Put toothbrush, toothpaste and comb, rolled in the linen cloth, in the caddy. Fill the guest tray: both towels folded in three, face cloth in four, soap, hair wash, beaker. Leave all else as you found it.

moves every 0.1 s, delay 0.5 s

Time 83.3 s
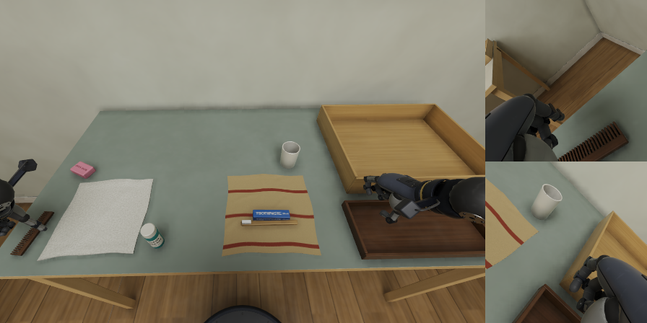C548 R587618325500600501479499598028t516517606i516577608m506544574r490540566l479539560e641546242 L349636315500600499600500493069t515511623i516398625m506456579r490460572l479461569e363551241 E500549

L500501500t500497501i500502501
L500503499t500499500i500501500
L500506499t500494501i500504500
L500507499t500493501i500504500
L500508498t500487500i500506499
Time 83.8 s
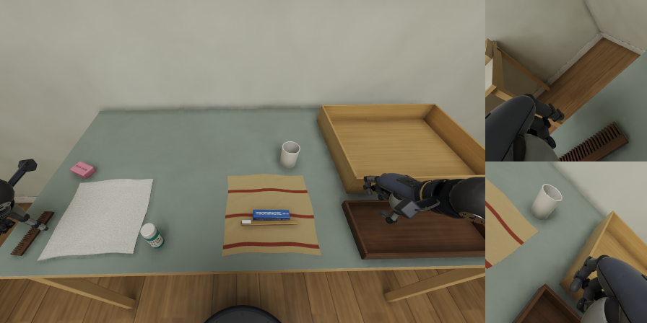C548 R587618325500600501479499598028t516517606i516577608m506544574r490540566l479539560e641546242 L349636315500600499600500493070t515512623i516399625m506456574r490460568l479461560e363551241 E500549

L500508498500499501500t499488495i499503498
L500508499t499489492
L500508499t500488484i499507488
L500506498t502489486i501511482
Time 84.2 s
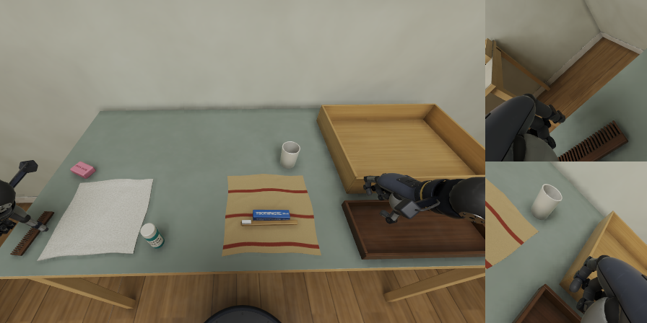C548 R587618325500600501479499598028t516517606i516577608m506544574r490540566l479539560e641546242 L349638315500600499600500493062t515507624i516405627m506456574r490460567l478461559e363552241 E500549

L500504499t500496491i501510484
L500502499t500497496i500502492
Lt500498499i501503498
Lt501495499i500501501r500500499
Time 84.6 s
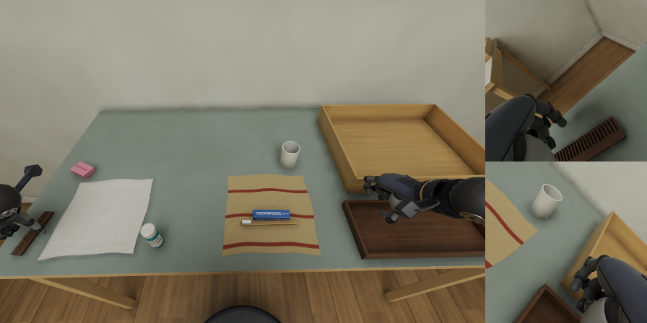C548 R587618325500600501479499598028t516517606i516577608m506544574r490540566l479539560e641546242 L349641314499600499600501493043t515492619i515410625m506456574r490460567l478461559e363553243 E500549

Lt500499500i500502500
Lt500498500i500502499
L500501500t500501500i500502499
L500503500i500501500
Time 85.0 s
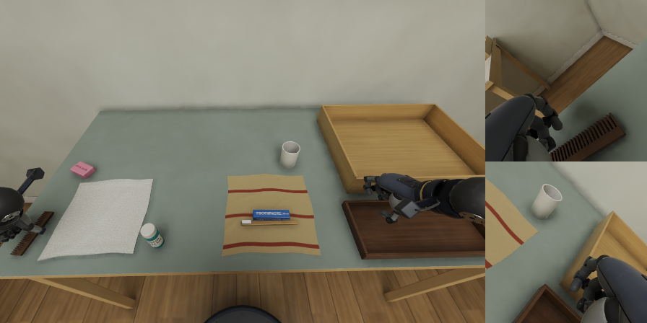C548 R587618325500600501479499598028t516517606i516577608m506544574r490540566l479539560e641546242 L349643314499600499600501493029t516483607i516422608m506456574r490460567l478461559e363553243 E500549

L501506501
L501508501
L500508500
L499508500
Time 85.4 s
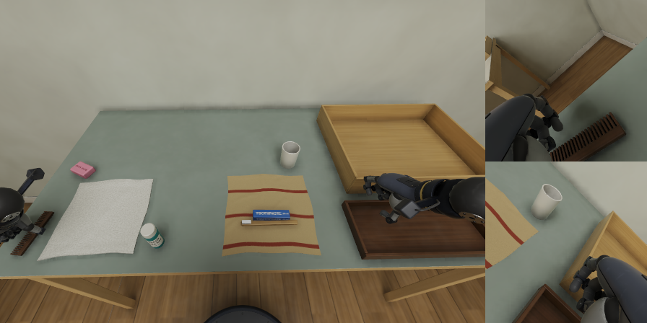C548 R587618325500600501479499598028t516517606i516577608m506544574r490540566l479539560e641546242 L349643314499600499600501493025t516480606i516425607m506456574r490460566l478461559e363553243 E500549

L500507500
L500505500
hold
hold
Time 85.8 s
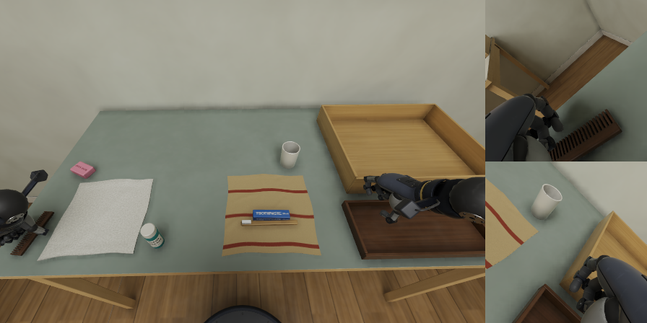C548 R587618325500600501479499598028t516517606i516577608m506544574r490540566l479539560e641546242 L349646314499600499600501493026t516481606i516425608m506456574r490460566l478461559e364554244 E500549

hold
Lt501496500i501505500
hold
hold
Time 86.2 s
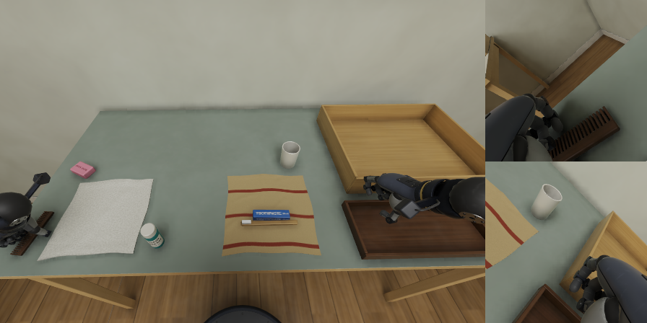C548 R587618325500600501479499598028t516517606i516577608m506544574r490540566l479539560e641546242 L349648314499600499600501493026t516481606i516425607m506456574r490460566l478461559e364555245 E500549

Lt500498500i500504501
Li500504501
Lt500498500i500504500
Lt500501500i500501500
L500500500t500498499i500502499m500500499
L501496500t500497499i500503499m500500497r500500497l501500497
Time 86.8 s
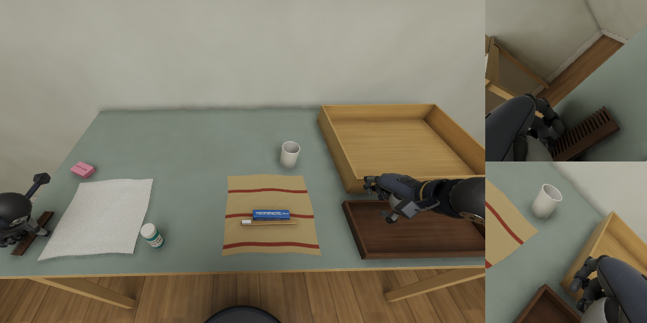C548 R587618325500600501479499598028t516517606i516577608m506544574r490540566l479539560e641546242 L349648314499600499600501493020t517478606i517430607m506456574r490460566l478461559e364555245 E500549

L500492500
L500490500t500497499i500504499m500500497r500500497
L500490500t500497499i501505499m500500497r500500497l501499498
L499490500m500500497l501499498
L499491500i501505498m500500497r500500497l500499498
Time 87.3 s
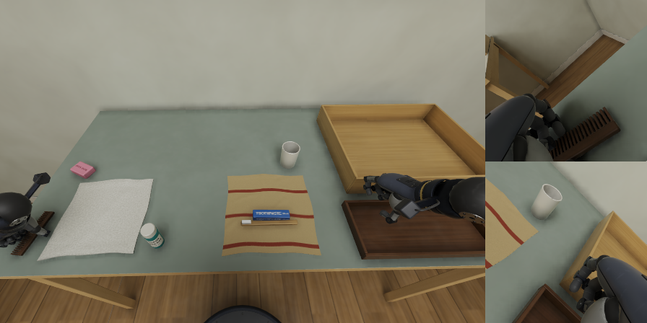C548 R587618325500600501479499598028t516517606i516577608m506544574r490540566l479539560e641546242 L349648314499600499600501493017t517477606i517433607m506456574r490460566l478461559e364555245 E500549

L500491500
L500492500m500500497r500499498l500499498
hold
L500499500
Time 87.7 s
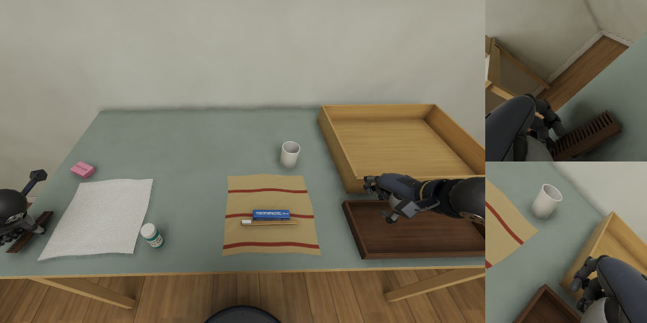C548 R587618325500600501479499598028t516517606i516577608m506544574r490540566l479539560e641546242 L349644314499600499600501493016t517475606i517432608m506456570r490460562l479461555e363553243 E500549

Lm500499499r500499499
hold
L500498500
L502494501500501500500r500499499
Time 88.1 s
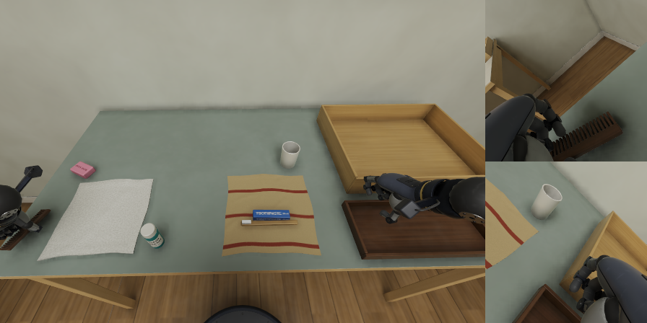C548 R587618325500600501479499598028t516517606i516577608m506544574r490540566l479539560e641546242 L349640314499600499600501493016t517475607i517433608m506456566r490460559l479459553e363552242 E500549

L504488501500502500500
L507481502500503500500
L510477503500504500500
L515474505500505500500
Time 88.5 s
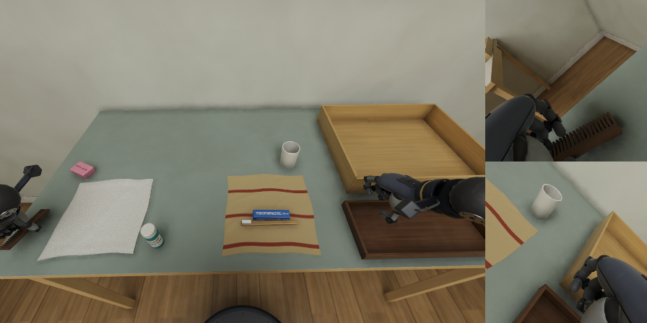C548 R587618325500600501479499598028t516517606i516577608m506544574r490540566l479539560e641546242 L349640314499600499600501493016t517475606i517433608m506455565r490459558l479459553e363552242 E500549

L518475506500506500500
L521481507500508499500
L525486507500510499500
L530488508500510500500
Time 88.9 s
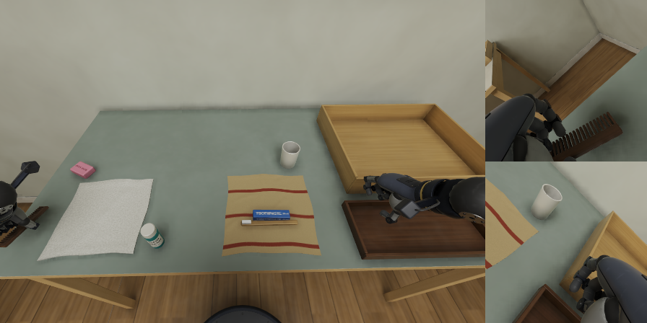C548 R587618325500600501479499598028t516517606i516577608m506544574r490540566l479539560e641546242 L351634315499600499599501490016t517475606i517433608m506455565r490458558l479459552e363550239 E500549

L535489509500510500500
L540490510500511500500
L542490509500511500500
L544490508500510500500
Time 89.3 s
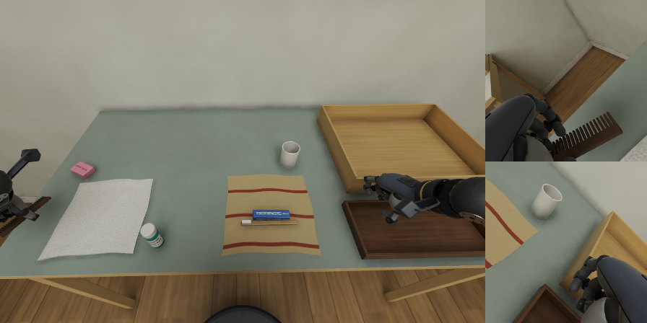C548 R587618325500600501479499598028t516517606i516577608m506544574r490540566l479539560e641546242 L359625318500600500598500480016t517475606i517432608m506455565r490458558l479459552e363549238 E500549

L546491507500510500500
L547492507499511500500
L547493508499511499500
L547495506500510499500e506506531
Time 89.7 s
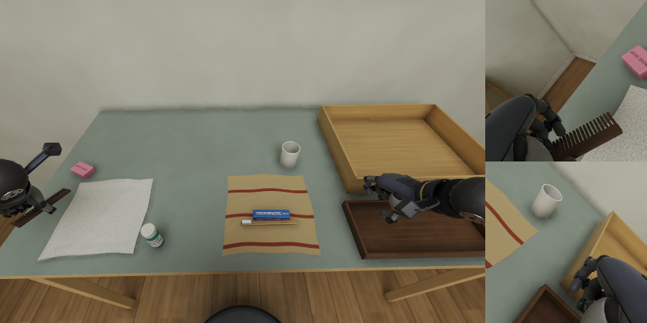C548 R587618325500600501479499598028t516517606i516577608m506544574r490540566l479539560e641546242 L375620322499600500593501464016t517475607i517432608m506455565r490458558l479459552e363551243 E500549

L546497505500510500500e507506532
L545499504500511500500
L545501502500511500500
L544500502500511500500
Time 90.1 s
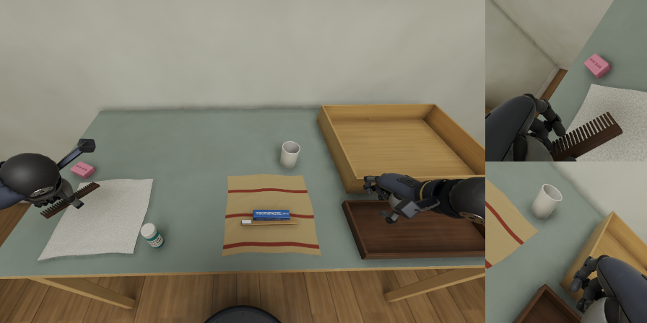C548 R587618325500600501479499598028t516517606i516577608m506544574r490540566l479539560e641546242 L395616325499600500587501450016t517475607i517432608m506455565r490458558l479459552e365556253 E500549

L544501503500511499500
L543501503500511499500
L543501502500511500500
L544501501500511500500e523509534
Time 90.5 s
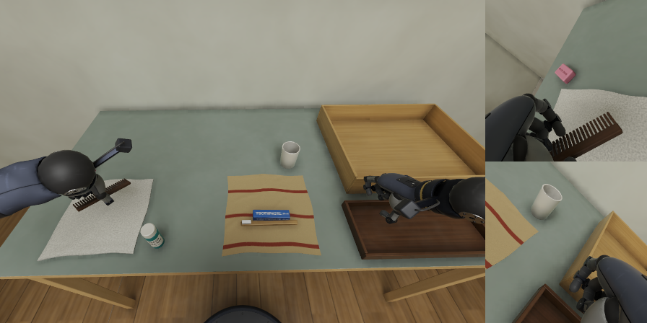C548 R587618325500600501479499598028t516517606i516577608m506544574r490540566l479539560e641546242 L415615327499600500577500437016t517475607i517432608m506455565r490458558l479459552e369560268 E500549

L544502501500511500500e526507534
L544501502500511500500e527507532
L544501502500511499500e531507530
L544502502500511499500
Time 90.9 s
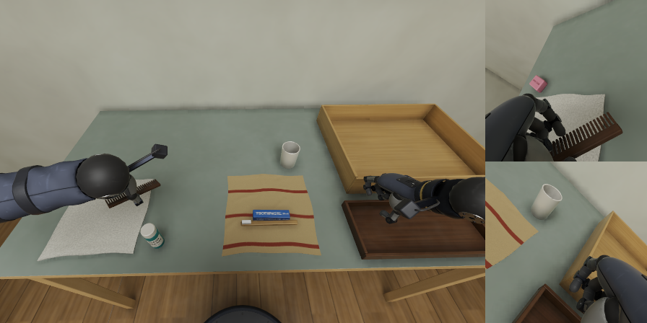C548 R587618325500600501479499598028t516517606i516577608m506544574r490540566l479539560e641546242 L434615329499600500566500425016t517475607i517432608m506455565r490458558l479459552e376565282 E500549

L543502501500511500500
L543502500500511500500e533505524
L543502500500512500500e533495524
L541502501500512500500e532490522
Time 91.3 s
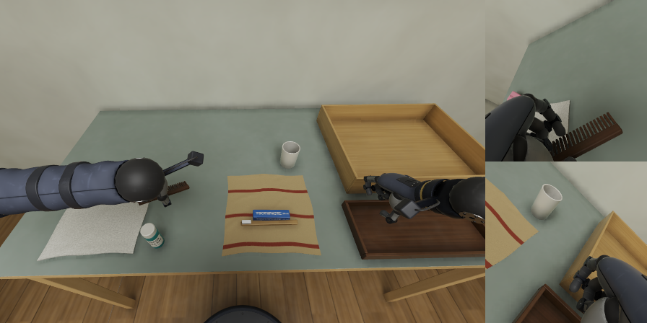C548 R587618325500600501479499598028t516517606i516577608m506544574r490540566l479539560e641546242 L453616330499600500553501415016t517475607i517432608m506455565r490458558l479459552e388568297 E500549

L541502501500511499500e532496518
L543502500500509499500e536503516
L545505499500508500500e541505515
L549509498500508500500e544507513
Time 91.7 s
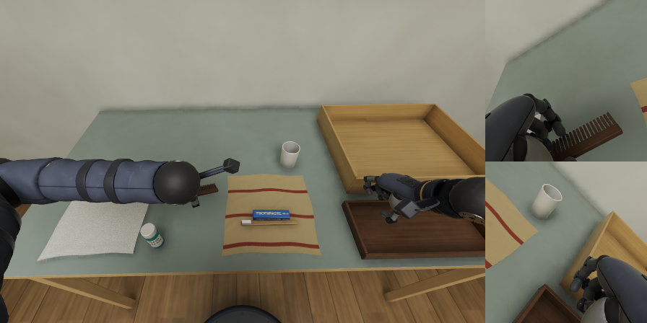C548 R587618325500600501479499598028t516517606i516577608m506544574r490540566l479539560e641546242 L472617331499600500538500407016t517475607i517432608m506455565r490458558l479459552e403570308 E500549

L550513496500508499500e545510509
L548516496500507499500e542510506
L542517497500507499500e537509503
L534517498500508499500
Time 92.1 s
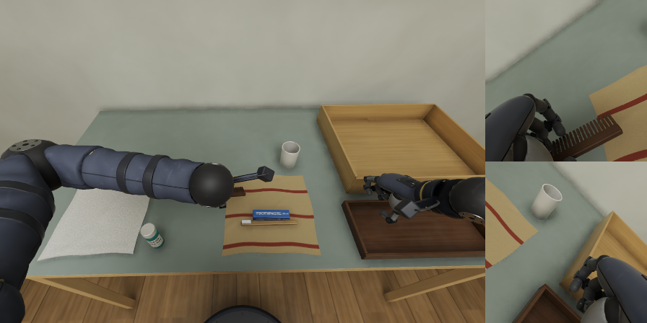C548 R587618325500600501479499598028t516517606i516577608m506544574r490540566l479539560e641546242 L491618331499600500523500403016t517475607i517432608m506455565r490458558l479459552e418569316 E500549

L525518499500507500500
L515518500501504500500
L506517500501502499500t498498499i501506497
L502515500
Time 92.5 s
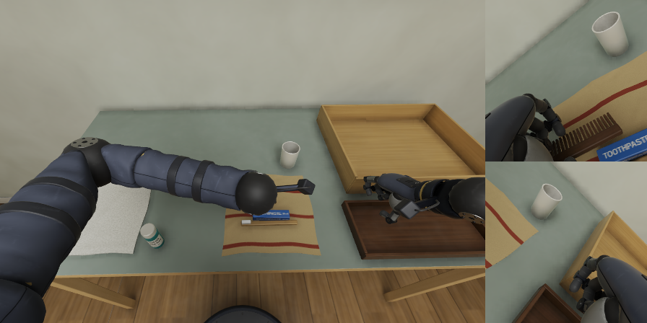C548 R587618325500600501479499598028t516517606i516577608m506544574r490540566l479539560e641546242 L512624330499600500512500401016t518475607i517432608m506455565r490458558l479459552e436573319 E500549

L501513500e500511496
L500510500e500510496
L500507500
hold
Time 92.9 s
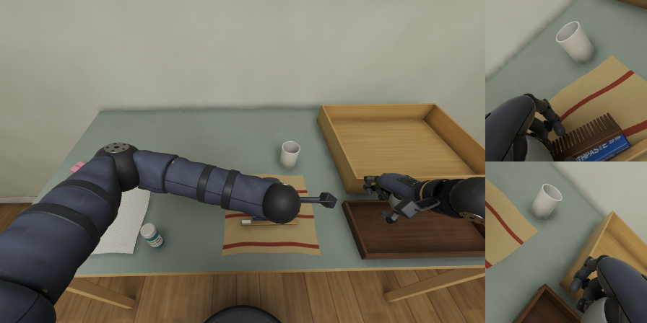C548 R587618325500600501479499598028t516517606i516577608m506544574r490540566l479539560e641546242 L521632330499600500504500400016t517475607i517432608m506455565r490458558l479459552e442577318 E500549

hold
hold
L499501500500500499500
L499502500500500497500
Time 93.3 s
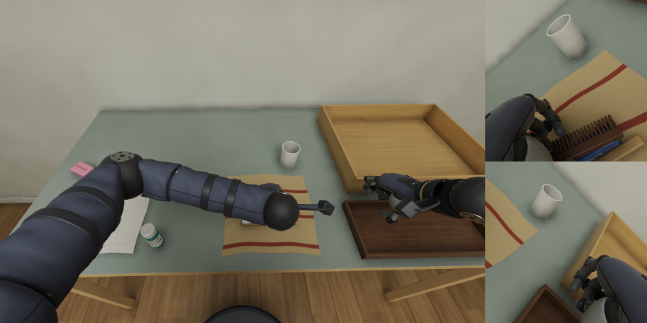C548 R587618325500600501479499598028t516517606i516577608m506544574r490540566l479539560e641546242 L522637330500600500503500400016t516475607i517432608m506455565r490458558l479459552e443580317 E500549

L499504500500500494500
L499505500500500491500
L499506500500500491500
L499506499500500492500
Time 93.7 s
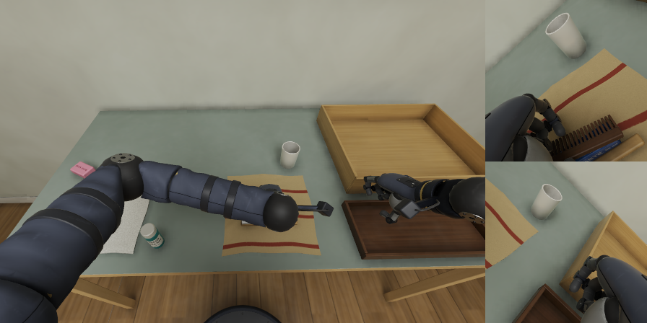C548 R587618325500600501479499598028t516517606i516577608m506544574r490540566l479539560e641546242 L522638330500600501503501400016t516475607i517432608m506455565r490458558l479459552e442581317 E500549

L499506499
L499505500
L500504500
L500503500
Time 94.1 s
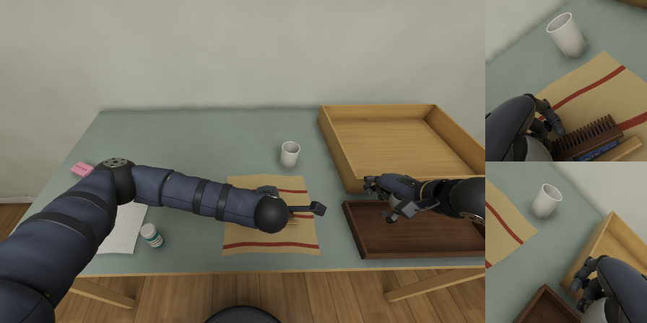C548 R587618325500600501479499598028t516517606i516577608m506544574r490540566l479539560e641546242 L522640330511599501503500400016t516475607i517432608m506455565r490458558l479459552e437584315 E500549

hold
L499502500
Lt501497498i501505499
hold
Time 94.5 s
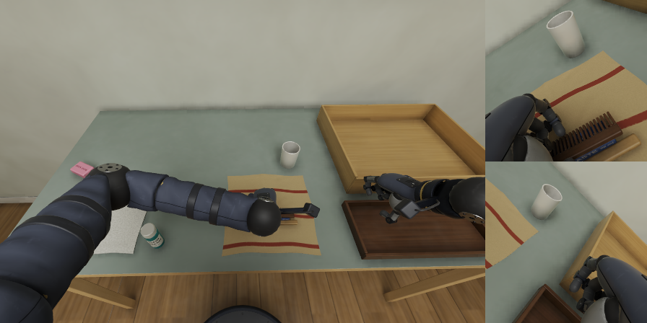C548 R587618325500600501479499598028t516517606i516577608m506544574r490540566l479539560e641546242 L522642330515599501503500400016t516475607i517433607m506455565r490458558l479459552e435585314 E500549

hold
hold
Lt500498499i500503499
Lt500499500i500501500
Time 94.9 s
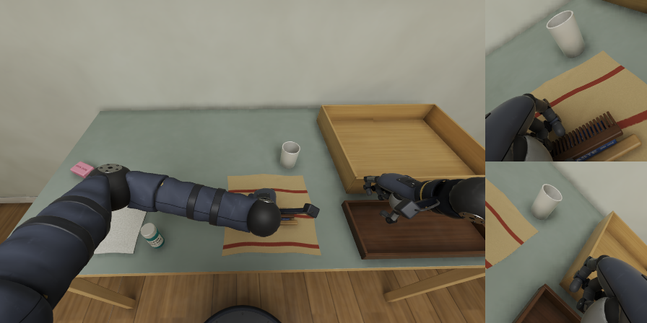C548 R587618325500600501479499598028t516517606i516577608m506544574r490540566l479539560e641546242 L522642330515599501503501400017t516476607i518433607m506455565r490458558l479459552e435586314 E500549

Lt500501500i500499500
Lt500503500i500498500
Lt500504500i500496500
Lt499505500i499495500
Lt499506500i499493500m500501504r500500502l500501502
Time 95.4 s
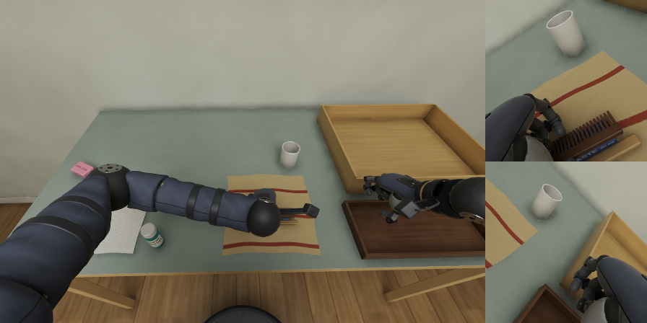C548 R587618325500600501479499598028t516517606i516577608m506544574r490540566l479539560e641546242 L522642330515599501503501400017t517476607i518433607m506455565r490458558l479459552e435586314 E500549

Lt499504500i499494501m500501507
Lm500501507r500501506l500501505
Lm500500505
Li499500500m500500503r499500503l500501504
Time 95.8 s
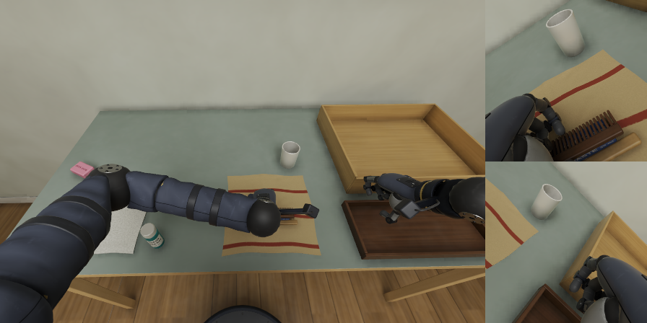C548 R587618325500600501479499598028t516517606i516577608m506544574r490540566l479539560e641546242 L522642330515599501503500400022t517479607i518430607m506455565r490458558l479459552e435586314 E500549

Li499500500r500500502l500500502
Lr500500502
Ll501500501
Lr500501501
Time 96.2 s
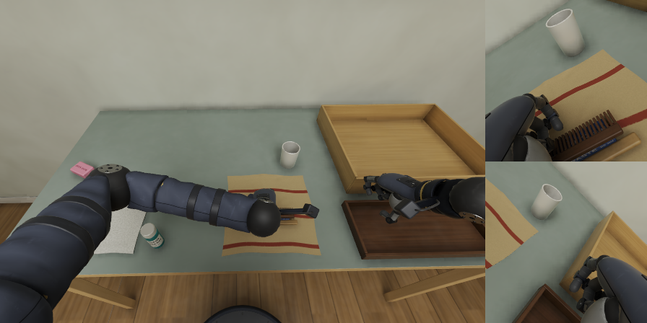C548 R587618325500600501479499598028t516517606i516577608m506544574r490540566l479539560e641546242 L522642330515599501503500400029t516484607i517423608m506457572r490459562l478460556e435586314 E500549

R500499500
R500495500e500496500 L500495500e500493501
R500488500e500488500 L500488500e500485501
R499480500e500480501 L500480500e500479501
R499475499e500477499 L500475499e500478501
R500474500e500478498 L500474500e500478501
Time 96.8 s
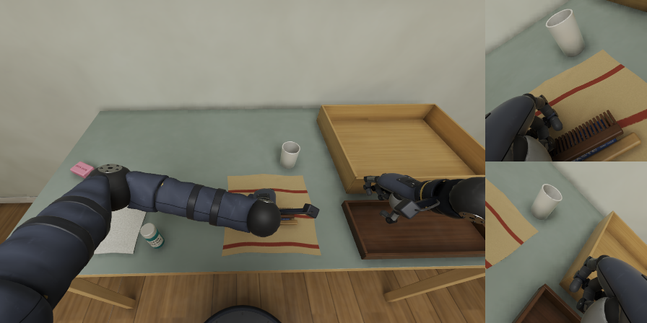C548 R587618325500600501479499598028t516517606i516577608m506544574r490540566l479539560e641546242 L522642330515599501503500400029t516484607i516423608m506457574r490460566l479461560e435586314 E500549

R500477501e500480499 L500478500e500479500
R500479500e500479500 L500479500e499479500
R500480500e500479500 L500480500e499480500
R500483500e500481501 L499483500e500481499
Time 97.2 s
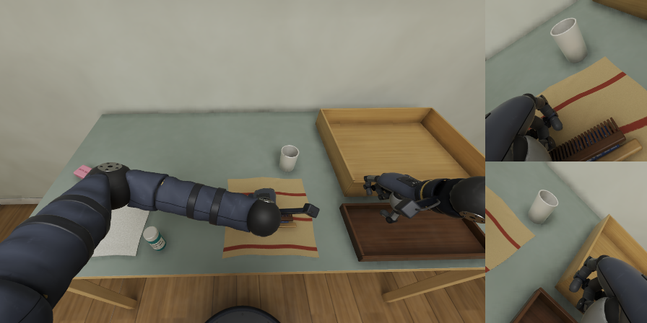C548 R587617325500600501479500598028t516517606i516577608m506544574r490540566l479539560e641545242 L522641330515599501503500400029t516484607i516423608m506457574r490460566l479461560e435585315 E500549

R499490500e500486502 L499490500e500486499
hold
hold
hold
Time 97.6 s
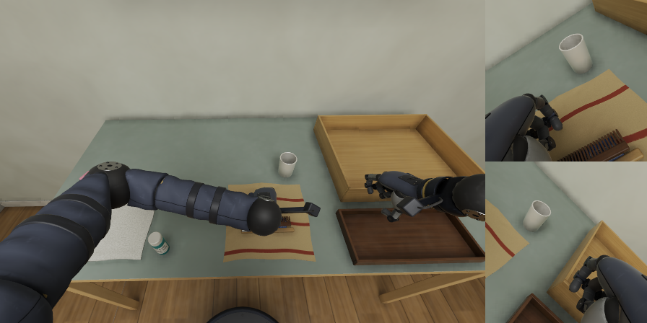C548 R587616325500600501479499598028t516517606i516577608m506544574r490540566l479539560e641545242 L522641330515599501503500400029t516484607i516423608m506457574r490460566l479461560e435585315 E500549

hold
hold
Lt501500501i500498502m500500501
L500500500t502505509i500492511m499499514r500500504l500501502
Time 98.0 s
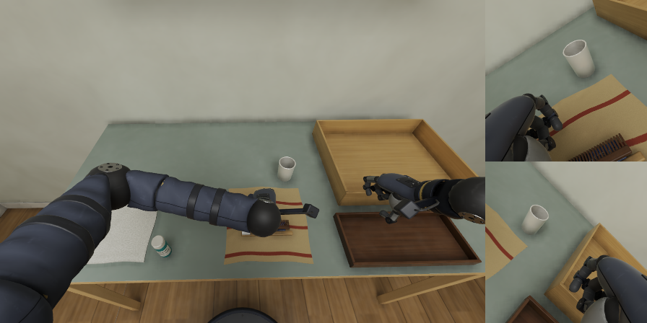C548 R587618325500600501479499598028t516517606i516577608m506544574r490540566l479539560e641546242 L522642330515599501503500400029t516484607i516423608m506457574r490460566l479461560e435585314 E500549

Lt501515515i502482516m498485536r499500526l502504514
Lt500523514i504478513m498453547r496469552l499488540
Lt498522507i505482505m499441535r497440549l493456546
Lt501514501m500454514r499441527l491434526
Lt499506499r500463504l492447502
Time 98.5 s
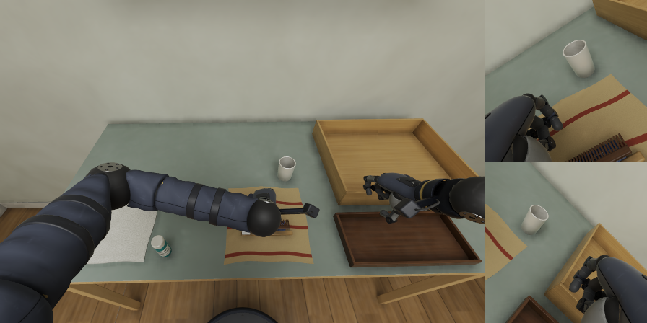C548 R587618325500600501479499598028t516517606i516577608m506544574r490540566l479539560e641546242 L522642330515599501503500400030t516484608i516421609m506457575r490460566l479461560e435585315 E500549

R500500500 Lm500493499r500484498l499474492
Lt498501500l501492496
hold
Rt501498505i499504507m500500506r500500501 Lm500499500
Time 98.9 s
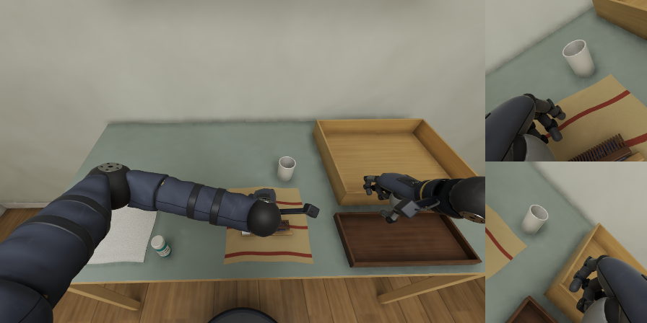C548 R587618325500600501479499598028t516517606i516577608m506544574r490540566l479539560e641546242 L522642330515599501503500400093t516509624i520395624m504407626r487419622l475436608e435585314 E500549

Rt502490513i500513515m499503523r500499515l501498506
Rt499480516i502523515m498526543r499510540l500502528
Rt499475511i504520509m498549542r495547553l496527546
Rt501481504i505511503m499557526r498568537l493557538
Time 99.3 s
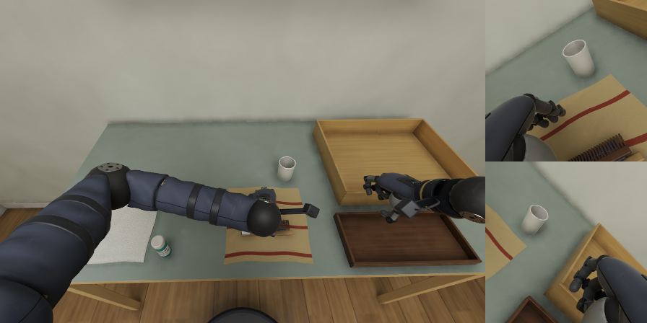C548 R587618325500600501479499598028t516517606i516577608m506544574r490540566l479539560e641546242 L522642330515599501503500400096t515513623i521395624m504394625r487394622l472396602e435585314 E500549

Rt499492500i503504500m500534508r499549514l493559515
Rt498497499i502503499m500518500r501522499l497536497
Rr500508499l500513495
Rl500507496
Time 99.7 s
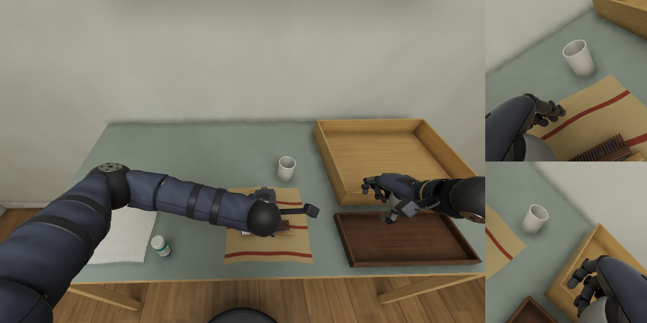C548 R587618325500600501479499598059t517502622i517597624m504556610r489542596l479537579e641546242 L522642330515599501503500400096t515512623i521395624m504394625r487394621l472396602e435585314 E500549

R499500499t500501501i500501500m500499500r500502500l500503498 L499500499r500502500l500501501
R493503498 L495500496t500495501i500502501m500501500
R486507495t500506501i500497500m500496500r500497500l499499501 L489500493500501501500t500497501i500503501m500503500r500503500l500502501
R476511492t500504501i500501500m500501500r500495500l499500500 L482500487500503503500t500495501i500504501m500505500r500505500l500502501
